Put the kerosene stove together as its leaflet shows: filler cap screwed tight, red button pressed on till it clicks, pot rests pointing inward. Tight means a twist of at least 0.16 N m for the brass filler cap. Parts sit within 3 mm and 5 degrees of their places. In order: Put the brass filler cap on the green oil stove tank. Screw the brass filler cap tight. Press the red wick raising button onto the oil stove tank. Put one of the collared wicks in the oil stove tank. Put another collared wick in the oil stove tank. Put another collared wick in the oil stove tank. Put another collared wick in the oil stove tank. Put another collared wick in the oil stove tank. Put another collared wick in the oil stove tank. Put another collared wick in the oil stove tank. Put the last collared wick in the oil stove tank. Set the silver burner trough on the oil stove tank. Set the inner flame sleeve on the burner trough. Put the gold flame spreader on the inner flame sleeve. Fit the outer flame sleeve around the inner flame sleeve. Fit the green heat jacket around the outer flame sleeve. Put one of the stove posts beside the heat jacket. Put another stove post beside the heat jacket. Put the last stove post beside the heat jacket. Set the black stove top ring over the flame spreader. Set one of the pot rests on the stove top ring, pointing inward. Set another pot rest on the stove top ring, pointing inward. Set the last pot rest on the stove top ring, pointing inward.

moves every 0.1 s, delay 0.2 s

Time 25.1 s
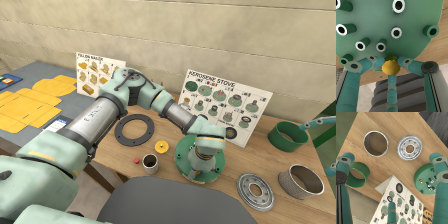C545 R613586298500600500402500522142t500418647i571541647m429541647e640542235 L527639306500600500598500478033t500522646i521487646m477487647e468559336

L496486500500497500500t500507500i505498500m496497500
L497486500500487500500i503499500m498499500
L498491499500474500500t500496500i497502500m504502500
L499496499500457500500t500496500i497502500m504502500
L499498499500443500500t500495500i497502500m504502500
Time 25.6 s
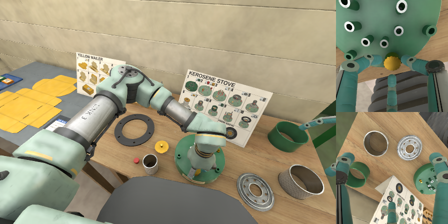C545 R613586298500600500402500522142t500418647i571541647m429541647e640542235 L527635306500600500600500491041t500528646i525485646m474485647e467558337

L498499499501435500500t500497500i497502500m504502500e493527499
L498499499501432500500i497502500m504502500
L499499499501431500500i497502500m503502500
L499499499500431500500t500495498i494503498m506504497
L499499499500431500500t500499500i499501500m501501500
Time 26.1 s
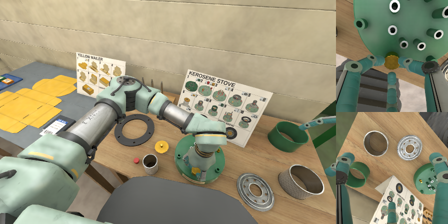C545 R613586298500600500402500522142t500418647i571541647m429541647e640542235 L527635306500600500568500573029t500522646i520488646m480488647e464568336

L499499499501431500500t500496499i495503498m506503498
L499499499501432500500t500502501i501499501m498499501
L499499499501432500500t500502501
L499499499500431500500e499517495
L499499499500431500500e500510497
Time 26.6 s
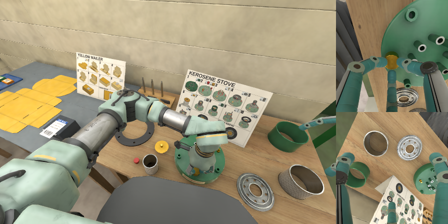C545 R613586298500600500402500522142t500418647i571541647m429541647e640542235 L527635306500600500473500596024t500520646i517490646m483490646e463579334

L499499499501431500500
L499500499501433500500
L499502499500441500500
L498504499500453500500
L498506499500471500500
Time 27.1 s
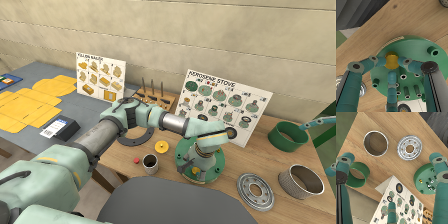C545 R613586298500600500402500522142t500418647i571541647m429541647e640542235 L527636306500600500405500530026t500521647i518489646m481489646e462586332

L499506499501488500500
L499504499501508500500
L499503500500526500500m500500501
L499502500500544500500i501500501
L499502500499558500500
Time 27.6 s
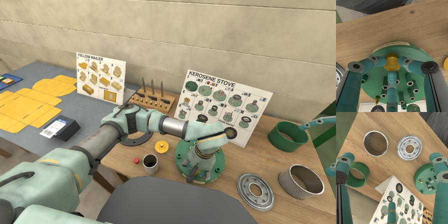C545 R613586298500600500402500522142t500418647i571541647m429541647e640542235 L527637306500600501401500517026t500521647i518489646m481490646e462588331

L499502500500566500500m500499501
L498502500499570500500i501500501m500498501
L498502499500571500500
L498502499499571500500
L498502499500571500500i501501501
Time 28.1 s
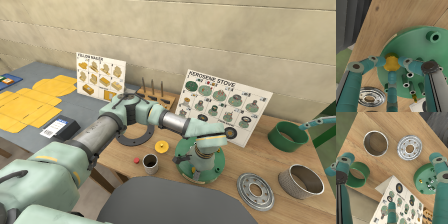C545 R613586298500600500402500522142t500418647i571541647m429541647e640542235 L527637306500600500453500588028t500522647i518488647m481489647e463577335

L498502499500571500500
L498501499500571500500t500499499i500502500
L499501499499571500500m503500499
L499501499499571501500i499503499
L499500499500571500500i498503499m504500499
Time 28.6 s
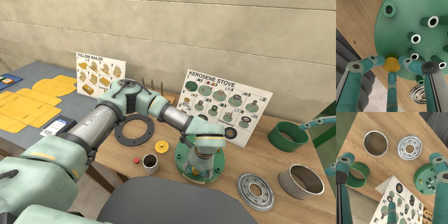C545 R613586298500600500402500522142t500418647i571541647m429541647e640542235 L527638306500600500552499586030t500522647i520488648m479488648e465566336

L498500500500571500500t500498500e507479500
L498500500500571500500i497503499m504501499
L498500500499570500500m505501499e506484499
L498500500499570500500i497504498m505501498
L498500500500570500500t500497499
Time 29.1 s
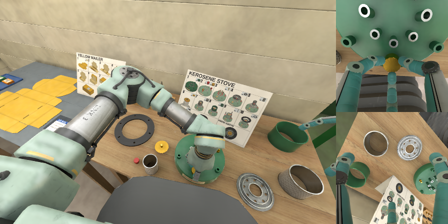C545 R613587298500600500402500522142t500418647i571541647m429541647e640542235 L527638306500600501600500499030t500523647i520488647m479488647e468556337

L499500500500570500500i497504498m506502498
L499500500500570500500i496503499
L499500500500570500500t500496499i496503499m506502498
L499500500500570500500
L498500500500570500500i496504498
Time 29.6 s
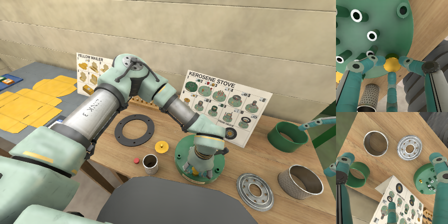C545 R613587298500600500402500522142t500418647i571541647m429541647e640542235 L527639306500600500551500414030t500523647i520489647m480488647e472548335

L498500500500570500500t500495499m507502498
L498500500500570500500
L499500500500570500500t500494498m507503498
L499500500500570501500i495503498
L499500500500570501500
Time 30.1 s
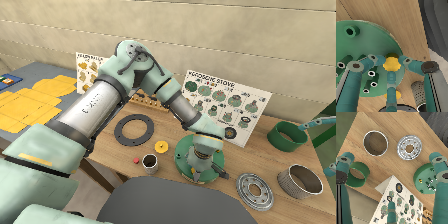C545 R613587298500600500402500522142t500418647i571541647m429541647e640542235 L527639306500600500452500412029t500523647i520489647m481488647e476539333

L499500500500568500500t500494498
L499500500500559500500i494503497m506503497
L499500500500548500500m506504497
L499500500500530500500i493504497
L499500500500515500500t500493497
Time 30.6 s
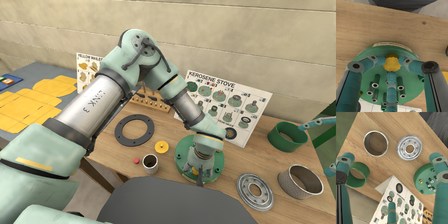C545 R613587298500600500402500522142t500418647i571541647m429541647e640542235 L527639306500600500401500485029t500522647i520489647m482488647e480534331

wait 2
Li492504497
Lm505505497
L499497500t500497498i495503498m502503498
L499493500
L499491500500493500500t500498498m502503498
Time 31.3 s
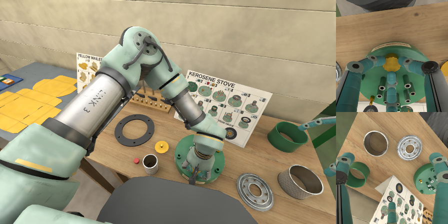C545 R613587298500600500402500522142t500418647i571541647m429541647e640542235 L527639306500600500400500498028t500522647i520489647m481488646e480533330

L499493499500481500500t500500499i497502498m499500499
L499495499500465500500t500500501i498501499m501500500
L498498499500449500500t500496499i494503497m506503498
L498499499501438500500t500501502i503498502m499499502
L499499499501433499500t500497499i496502499m504502499
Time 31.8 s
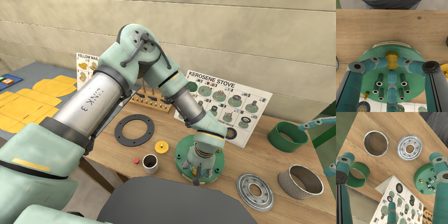C545 R613587298500600500402500522142t500418647i571541647m429541647e640542235 L527637306500600500404500473022t500520645i515491644m483491645e478533331

L499499499501431499500t500503502i505497503m496497503
L499499499500431499500
L499499499500430500500m496498502
L499499499500430500500
L499499499500430500500t500501500
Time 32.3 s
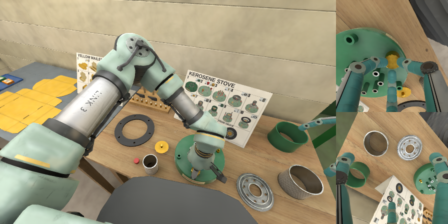C545 R613587298500600500402500522142t500418647i571541647m429541647e640542235 L527637306500600500470500405024t500520646i517490646m483490647e475539333

L498499499501431500500
L498499499501431500500
L499499499501431500500e490522505
L499499499500430500500
L499499499500430500500
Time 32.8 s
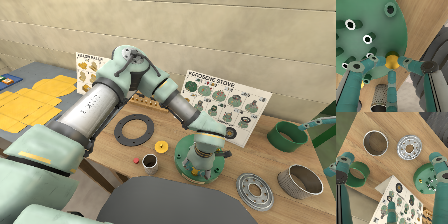C545 R613587298500600500402500522142t500418647i571541647m429541647e640542235 L527637306500600500567500425026t500521647i518489647m481490647e471547335

L499499499501431500500
L499499499501431500500
L498499499501431500500
L498499499501430500500
L499499499501431500500
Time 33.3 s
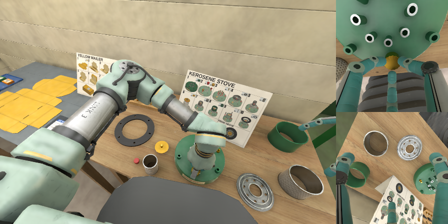C545 R613587298500600500402500522142t500418647i571541647m429541647e640542235 L527636306500600500598500519026t500521647i518489647m481490647e467557337

L499499499500431500500
L499499499500431500500
L499499499501430500500
L499499499501430500500
L499499499501431500500
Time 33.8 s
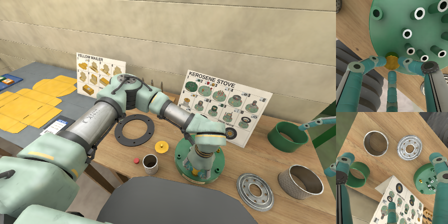C545 R613587298500600500402500522142t500418647i571541647m429541647e640542235 L527636306500600500535500594026t500521647i518489647m481490647e464567336

L499499499501431500500
L499499499501431500500
L499499499500430500500
L499499499500431500500e498531491
L499501499501436500500
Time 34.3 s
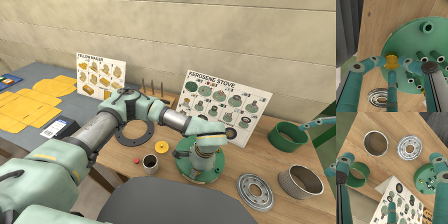C545 R613587298500600500402500522142t500418647i571541647m429541647e640542235 L527636306500600500438500578026t500521647i518489647m481490647e463578334

L499503499501446500500
L499505499501462500500
L499506499500479500500
L498505499500498500500
L498504499500516500500
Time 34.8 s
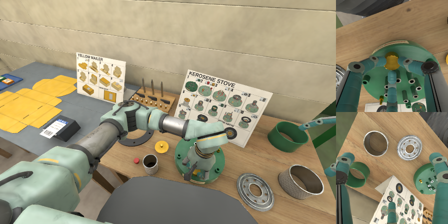C545 R613586298500600500402500522142t500418647i571541647m429541647e640542235 L527638306500600500400500509026t500521647i518490646m481490647e462588331

L498504500500535500500i501499501
L498504500500552500500i502499501
L498503500500563500500m501499499
L498503500500569500500
L499503500500571500500i503500502
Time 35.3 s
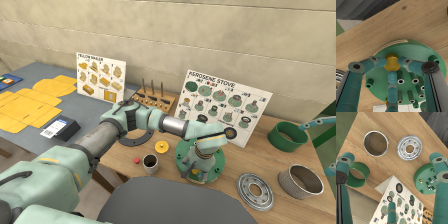C545 R613586298500600500402500522142t500418647i571541647m429541647e640542235 L527638306500600500411500546026t500522647i517489646m481490647e462583333

L499503500500571500500m502499500
L498503500500571500500
L498503499500571500500i503501502
L498503499500571500500t500499500
L498503500499571500500i503502502
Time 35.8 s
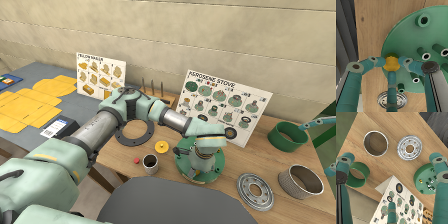C545 R613587298500600500402500522142t500418647i571541647m429541647e640542235 L527638306500600500492500600027t500522647i518488646m481489646e464571336

L498502500499571500500
L498501500500571500500i499503500m502500500
L498501499500571500500i498503499
L498500499500571500500i497502499m504501500
L498499499500571500500i497502498m505501499
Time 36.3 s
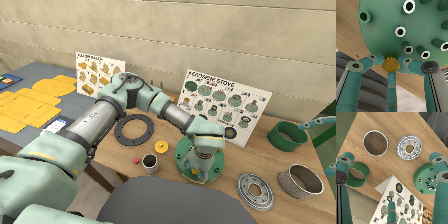C545 R613587298500600500402500522142t500418647i571541647m429541647e640542235 L527639306500600500582500558031t500522647i522489648m479488647e467560337

L498499500500570500500t500498499i496502498m506501499
L498499500500570500500t500497499m506501498
L498499500499569500500i496502498m507501498
L498499500499569500500i496502498
L498499500500569500500t500496499i495502498m507501498
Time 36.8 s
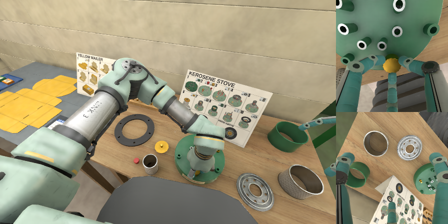C545 R613586298500600500402500522142t500418647i571541647m429541647e640542235 L527639306500600501591500459031t500523647i521489648m479489648e471550336

L499499500500570500500i495502498m508501498
L499500500500570500500t500495498m507502497
L499499500500570500500t500494498i496504498m507502497
L499499500500570500500m507503497
L499499500500570500500
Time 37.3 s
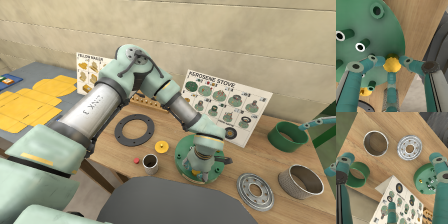C545 R613586298500600500402500522142t500418647i571541647m429541647e640542235 L527639306500600500512500401030t500524647i520488647m481488647e475541334

L499499500500569500500t500493497i495504498
L499499500500569500500
L499499500500569500500t500492497m507504497
L499499500500564500500i494504498
L499499500500554500500t500492497
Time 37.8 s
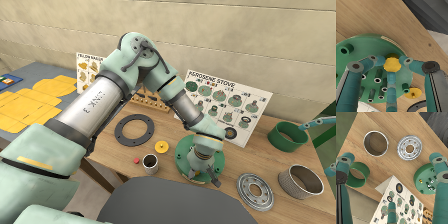C545 R613586298500600500402500522142t500418647i571541647m429541647e640542235 L527639306500600500421500439030t500523647i520489647m481488647e479535331

L499499500500539500500i493504497
L499499500500522500500t500491497i493505497m507504497
hold
hold
Lt500491497i492506497
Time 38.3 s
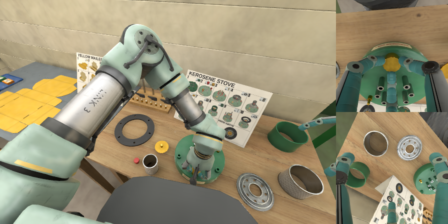C545 R613586298500600500402500522142t500418647i571541647m429541647e640542235 L527639306500600500400500497029t500523647i520488647m482488647e481532329

Li492506496m506505497
Lt500494496i494505496m503503497
L499495499m502503497
L499491499500498500500
L499490499500487500500t500495498i495504497m501503499
L498493499500473500500t500499501i499500500m500500501
L498496499500456500500t500499500i496502499m504502499
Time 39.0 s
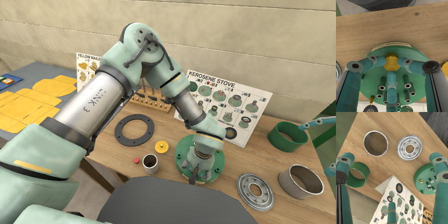C545 R613587298500600500402500522142t500418647i571541647m429541647e640542235 L527638306500600500400500497021t500518644i517491644m483491644e480530329

L498498499500443500500i495502499m506502498
L499499499500435500500t500501501i500500501m501500500
L499500499501432500500t500505503i505496503m496497503
L499499499501431500500i506496503
L499499499501431500500
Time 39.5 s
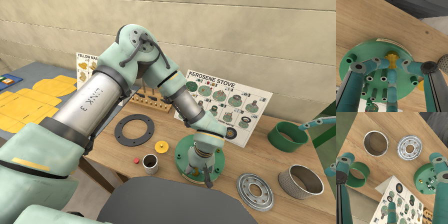C545 R613586298500600500402500522142t500418647i571541647m429541647e640542235 L527637306500600500427500431016t500518645i513493644m486492644e478534331

L498499499500430500500
L498499499500430500500
L498499499500430500500
L499499499501431500500
L499499499501431500500
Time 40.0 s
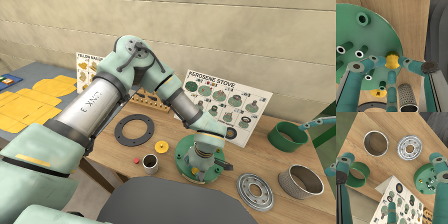C545 R613586298500600500402500522142t500418647i571541647m429541647e640542235 L526637306500600500522500402026t500522647i518489646m482489647e474540334

L499499499501431500500
L499499499501430500500
L499499499501430500500
L499499499501430500500
L499499499501431499500
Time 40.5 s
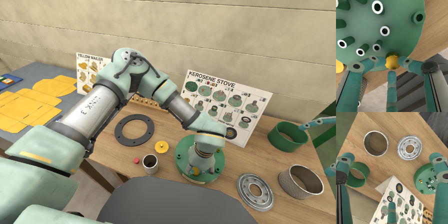C545 R613586298500600500402500522142t500418647i571541647m429541647e640542235 L527637306499600500595501468026t500522647i518489646m482489647e470548336

L499499498501431500500
L498499499501431500500
L499499499500431500500
L499499499500431500500e492528500
L499499499501430500500
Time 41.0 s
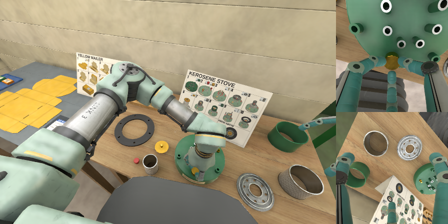C545 R613586298500600500402500522142t500418647i571541647m429541647e640542235 L527637306500600500576500565026t500522647i518489646m482489647e467558337

L498499499501430500500
L499499499501431500500
L499499499501431500500
L499499499501431500500
L499499499501430500500
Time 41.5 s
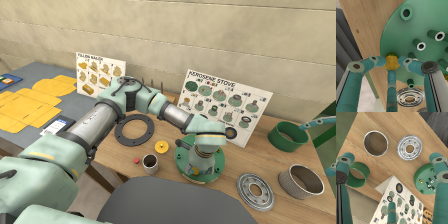C545 R613586298500600500402500522142t500418647i571541647m429541647e640542235 L527636306500600500484500599026t500522647i518489646m482489647e464569336

L499499499500431500500
L499500499500432500500
L499502499501441500500
L499505499501453500500
L499506499501471500500
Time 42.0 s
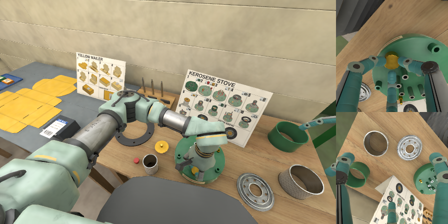C545 R613586298500600500402500522142t500418647i571541647m429541647e640542235 L527636306500600500408500538026t500522647i518489646m482489647e462581334

L499506499500488500500
L498504499500508500500
L498503499500525500500m499500500
L498503500500544500500
L499503500500558500500i501500501
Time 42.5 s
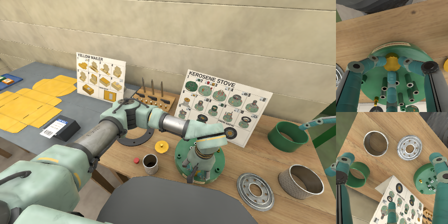C545 R613586298500600500402500522142t500418647i571541647m429541647e640542235 L527638306500600500401500512027t500522647i518489646m482490646e462583333

L499503500499567500500
L498502499499570500500
L498502499499571500500t500498499
L498502499500571500500i501502501
L498502500500571500500m502499500
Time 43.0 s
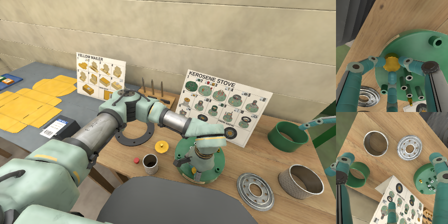C545 R613586298500600500402500522142t500418647i571541647m429541647e640542235 L527638306500600500444500583028t500523647i518488646m480490646e464573336

L498501499500571500500
L499501499499571500500i499503500
L498501499499571500500i499504499m503500500
L498501499499571500500t500498500i498504499
L498501499500571500500m504501500
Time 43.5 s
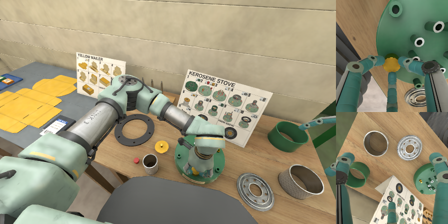C545 R613586298500600500402500522142t500418647i571541647m429541647e640542235 L527639306500600500542500591030t500522646i521488648m480489647e466562337

L498501499500571500500i497504499
L498500499500571500500m505501499
L498500500499571500500i496504498m506501498
L498500500499571500500t500497499i496503498m506502498
L498500500500571500500m507502498
